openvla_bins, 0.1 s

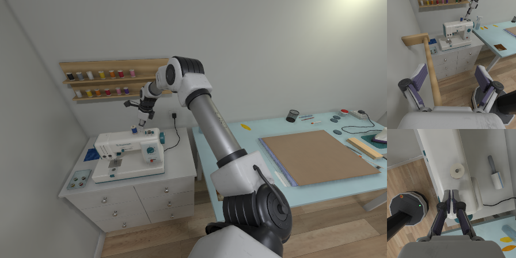R -291 -8 813, -38 70 60, 8 -62 78, 4. L -580 338 124, 15 -31 94, 98 14 -11, 96. Camera 844, 0 -78 -63

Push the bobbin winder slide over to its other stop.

130 118 120 128 128 128 110 128 129 128 128 128 128 255
